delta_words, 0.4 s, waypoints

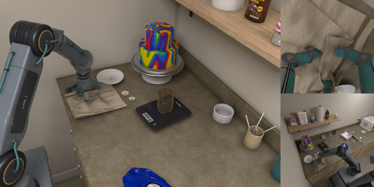R -261 823 1014, -7 97 23, -28 -24 93, 69, tips 0 -23 146, 22 13 146, -69 39 147. Camera 844, 1 62 78, 100 -1 0

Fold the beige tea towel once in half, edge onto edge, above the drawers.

R down 1 tipaway 2 tipright 1 open 5t500497501i500500500m495504498
